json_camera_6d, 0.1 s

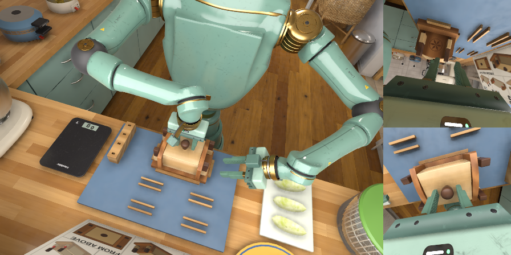R -19 53 731, -9 58 81, -96 -28 9, 43. L 105 122 685, -83 10 55, -29 77 -57, 36. Base. Camera 758, 9 -58 -81
{"right": {"position": [-0.019, 0.053, 0.731], "rotation": [-0.277, 0.768, -0.578, -0.957, -0.277, 0.091], "gripper": 0.043}, "left": {"position": [0.105, 0.122, 0.685], "rotation": [0.475, 0.634, 0.610, -0.286, 0.767, -0.574], "gripper": 0.036}, "base": [0.000, 0.000, 0.000]}

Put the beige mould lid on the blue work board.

{"right": {"position": [-0.020, 0.055, 0.730], "rotation": [-0.285, 0.765, -0.577, -0.954, -0.284, 0.096], "gripper": 0.003}, "left": {"position": [0.105, 0.122, 0.685], "rotation": [0.475, 0.634, 0.610, -0.286, 0.767, -0.574], "gripper": 0.036}, "base": [0.000, 0.000, 0.000]}
